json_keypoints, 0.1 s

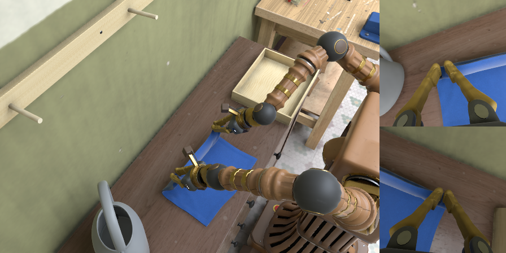R 529 124 112, 69 9 -72, 13 -99 -1, 2. L 541 362 112, 70 -6 -71, -8 -100 0, 8. Camera 237 814 1106, 30 -52 -80, -85 -53 2
{"right": {"points": [445.8, 112.7, 197.9, 527.6, 134.7, 112.2, 530.4, 112.6, 112.1]}, "left": {"points": [457.6, 369.1, 197.6, 540.1, 348.3, 111.8, 542.4, 376.4, 111.9]}}

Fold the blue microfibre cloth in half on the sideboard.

{"right": {"points": [394.7, 116.4, 170.9, 479.6, 137.9, 88.1, 482.2, 116.8, 88.1]}, "left": {"points": [403.2, 377.2, 171.0, 487.9, 356.2, 87.5, 490.3, 384.2, 87.6]}}
